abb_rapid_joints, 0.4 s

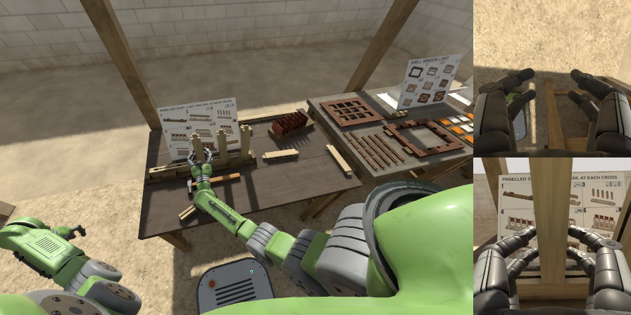R joints -35 7 14 56 62 44 9, 665 36 879, 100 -2 1, -2 -100 1, 42, tips 19 -29 146, 18 29 146, -18 29 146, -18 -28 146. L joints 52 16 21 60 146 106 -85, 402 606 757, 9 12 -99, 100 0 9, 50, tips 18 33 147, 18 -33 146, -18 -33 146, -18 33 147. Torso joints 700. Base. Head -14 53. Camera 105 -16 1539, 59 -15 -80, -24 -97 0
T_ROB_R: MoveAbsJ [-35.3,7.4,14.3,56.3,61.5,44.4,8.8], vmax, fine, tool0;
T_ROB_R: g_MoveTo 42.2;
T_ROB_R: Set_thumb [18.8,-29.0,146.0];
T_ROB_R: Set_index [18.4,29.3,146.5];
T_ROB_R: Set_middle [-18.4,29.0,146.3];
T_ROB_R: Set_ring [-18.4,-28.3,146.0];
T_ROB_L: MoveAbsJ [51.7,15.7,20.6,59.8,146.2,106.1,-84.9], vmax, fine, tool0;
T_ROB_L: g_MoveTo 50.0;
T_ROB_L: Set_thumb [18.4,33.0,146.6];
T_ROB_L: Set_index [18.4,-33.0,146.3];
T_ROB_L: Set_middle [-18.4,-32.9,146.4];
T_ROB_L: Set_ring [-18.4,33.1,146.5];
Set_torso [700.3];
Set_base [0.0,0.0,0.0];
Set_head [-14.1,52.6];

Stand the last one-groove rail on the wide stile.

T_ROB_R: g_MoveTo 62.4;
T_ROB_R: Set_thumb [18.8,-39.6,145.9];
T_ROB_R: Set_index [18.4,39.8,146.4];
T_ROB_R: Set_middle [-18.4,39.5,146.3];
T_ROB_R: Set_ring [-18.4,-39.3,146.0];
T_ROB_L: Set_thumb [18.4,32.9,146.6];
T_ROB_L: Set_index [18.4,-33.1,146.2];
T_ROB_L: Set_middle [-18.4,-33.1,146.3];
T_ROB_L: Set_ring [-18.4,33.5,146.5];
Set_base [0.0,0.1,0.0];
